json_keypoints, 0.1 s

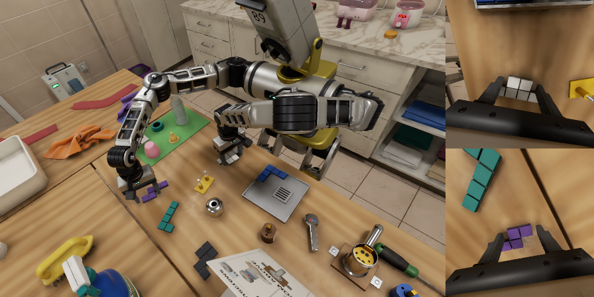R 560 -252 22, 0 0 -100, 91 -42 0, 67. L 256 -109 22, 0 0 -100, 96 -26 0, 67. Base. Camera 665 299 714, -45 -50 -74, -63 76 -13
{"right": {"points": [559.3, -253.0, 142.0, 520.2, -234.3, 22.0, 599.0, -270.7, 22.1]}, "left": {"points": [256.3, -108.9, 142.0, 297.9, -120.4, 21.9, 214.0, -97.4, 22.2]}, "base": [0.0, 0.0, 0.000]}

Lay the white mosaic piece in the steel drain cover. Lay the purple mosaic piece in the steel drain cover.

{"right": {"points": [559.5, -253.0, 136.5, 531.8, -239.6, 16.5, 587.9, -265.5, 16.6]}, "left": {"points": [256.3, -108.2, 136.9, 286.0, -116.4, 16.9, 226.2, -100.0, 16.9]}, "base": [-0.1, 0.0, 0.000]}
